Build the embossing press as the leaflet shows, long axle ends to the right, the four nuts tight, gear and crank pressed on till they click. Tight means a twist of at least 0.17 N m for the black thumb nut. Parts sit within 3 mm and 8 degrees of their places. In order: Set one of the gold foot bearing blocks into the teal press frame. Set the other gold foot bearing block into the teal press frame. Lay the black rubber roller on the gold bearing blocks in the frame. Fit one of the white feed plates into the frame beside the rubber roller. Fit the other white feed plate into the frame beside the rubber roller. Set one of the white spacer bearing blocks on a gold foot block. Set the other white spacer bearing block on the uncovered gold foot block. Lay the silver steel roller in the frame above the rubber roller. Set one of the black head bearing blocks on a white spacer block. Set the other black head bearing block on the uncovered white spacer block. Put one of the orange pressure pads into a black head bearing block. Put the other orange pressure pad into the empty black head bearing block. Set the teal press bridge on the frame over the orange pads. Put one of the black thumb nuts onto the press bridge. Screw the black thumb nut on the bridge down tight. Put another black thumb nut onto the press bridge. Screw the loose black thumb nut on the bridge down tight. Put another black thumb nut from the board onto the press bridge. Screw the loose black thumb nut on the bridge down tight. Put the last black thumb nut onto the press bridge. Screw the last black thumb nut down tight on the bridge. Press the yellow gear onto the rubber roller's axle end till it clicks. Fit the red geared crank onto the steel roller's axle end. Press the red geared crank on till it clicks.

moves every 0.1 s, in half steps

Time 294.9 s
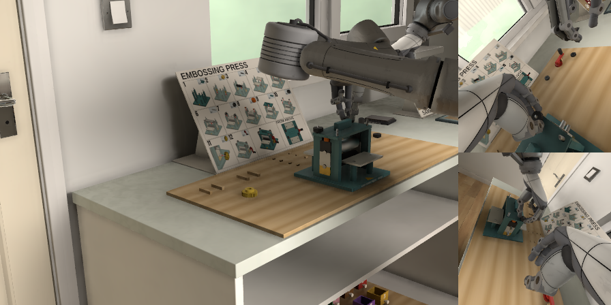C517 R612583661500600499403500475028t515529634i526573635m507573635r489543571e723530661 L572593628500600500519500402015t516466634i525436635m506433635r489455563e525539534

L498498497501604497500t501480493
L499498498501600497500t501481494i498509497m500509497r500499498
L499498498501594497500t501482494i498508497m499508497
L497498499501592497500t501483495r500499499e503532521
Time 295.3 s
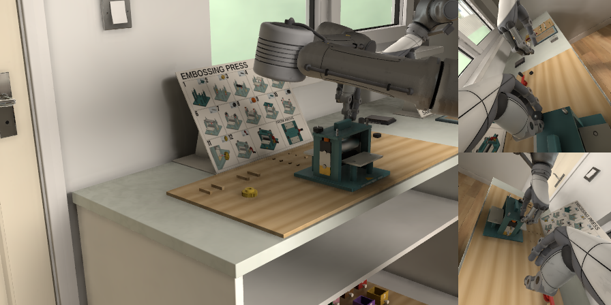C517 R612583661500600499403500475028t515529634i526573635m507573635r489543571e724530661 L572593629500600500448500415015t516466634i526436635m506433635r489454561e523538528

L498498501501596497500t501484495i499507498m500507497
L498498501501602497500t500485496
L500498500499606498500t500485496r500499500
L500498500499604498500t500486496
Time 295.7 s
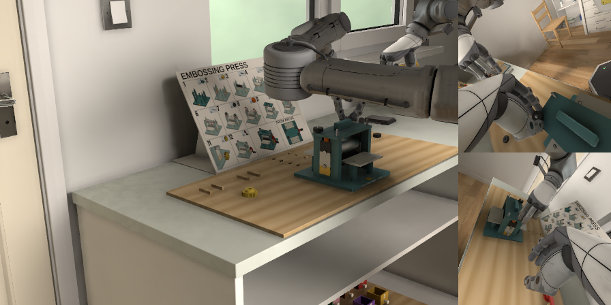C517 R612583661501600499403500475028t515529634i526573635m507573635r489543571e723530661 L572593630501600500403501475016t516466634i526435635m507433635r489453560e527549539

L501498502499590498500t500487496i498507498m499507498
L502498499497570499500t500490497i499505498m499505498
L503498498498544501500t500497499i500502499m500502499e536496550
L504498500498518501500t500501500i501500500m501500500
